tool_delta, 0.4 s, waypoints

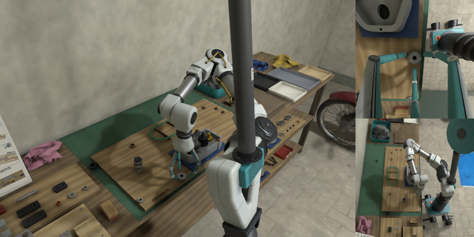R 43 830 817, 0 100 0, 26 0 -97, 55, tips 0 -34 199, 30 17 199, -29 17 199. Base. Camera 872, 2 56 83, 100 -3 0

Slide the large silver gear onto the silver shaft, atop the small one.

R501500515500500500499t500500500i500500500m500501500 B500500500
